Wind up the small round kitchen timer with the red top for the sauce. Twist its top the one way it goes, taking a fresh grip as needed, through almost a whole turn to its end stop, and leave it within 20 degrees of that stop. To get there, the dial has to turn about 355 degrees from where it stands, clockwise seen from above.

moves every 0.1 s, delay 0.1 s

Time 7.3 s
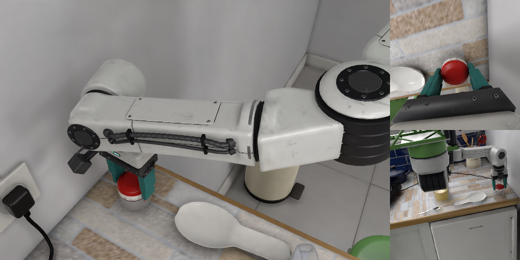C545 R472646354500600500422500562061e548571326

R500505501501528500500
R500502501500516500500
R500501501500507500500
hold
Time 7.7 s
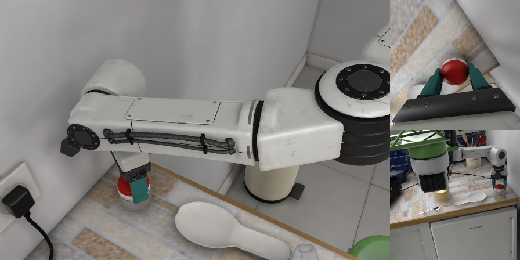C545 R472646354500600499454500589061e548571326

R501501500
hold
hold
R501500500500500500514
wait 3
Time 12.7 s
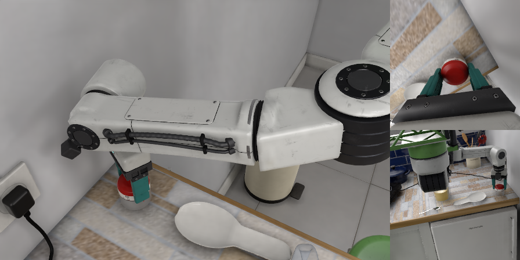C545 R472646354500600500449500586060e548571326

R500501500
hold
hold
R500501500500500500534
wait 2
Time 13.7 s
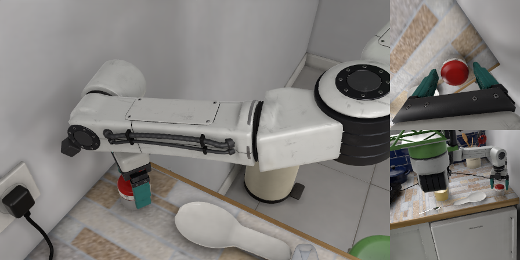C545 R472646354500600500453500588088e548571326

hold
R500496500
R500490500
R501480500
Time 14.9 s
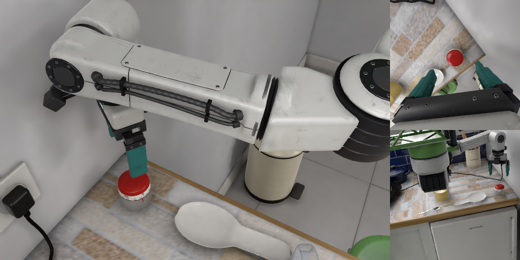C545 R472621354500600500453500588094e549568324

hold
hold
hold
hold
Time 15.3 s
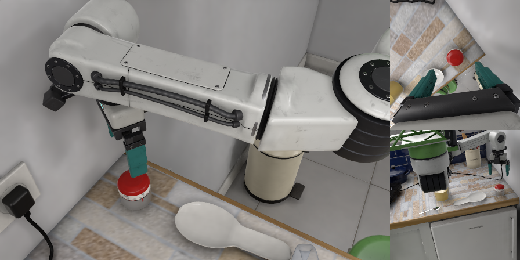C545 R472621354500600500453500588094e549568324

hold
hold
hold
hold
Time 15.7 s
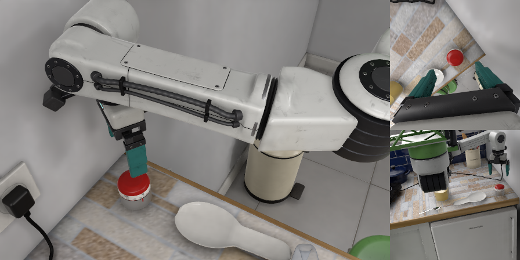C545 R472621354500600500453500588094e549568324

done
